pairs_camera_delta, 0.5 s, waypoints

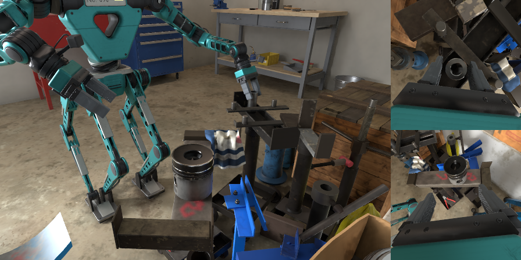R -221 -67 650, 73 56 38, 12 45 -89, 94. L 259 -156 1162, 34 94 7, -72 31 -62, 56. Camera 1000, 0 -89 -45

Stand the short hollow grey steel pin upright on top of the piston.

L: position x=+0 y=+0 z=-1 rotation rx=+0.2 ry=+0.0 rz=+0.0 grip=-26
